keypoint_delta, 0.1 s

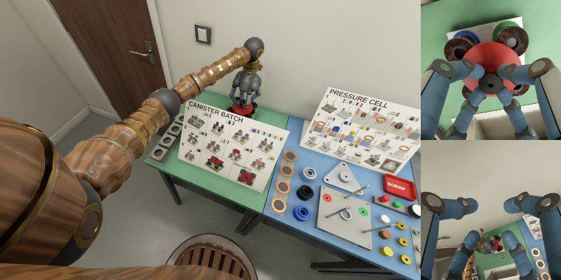R 458 -41 521, 23 64 73, -1 75 -66, 60, tips 0 -40 179, 39 0 178, 0 40 179, -39 0 179. L 169 670 707, 0 100 0, 99 0 11, 33, tips 0 26 178, 27 0 177, -1 -26 177, -26 0 178. Base. Camera 1641, 0 82 57, 100 0 0

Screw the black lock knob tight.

R500500500499500500500500500i500500500m500500500r500500500 L499500500484500484517500516t500492496i489500494m501510495r512501494 B500500500
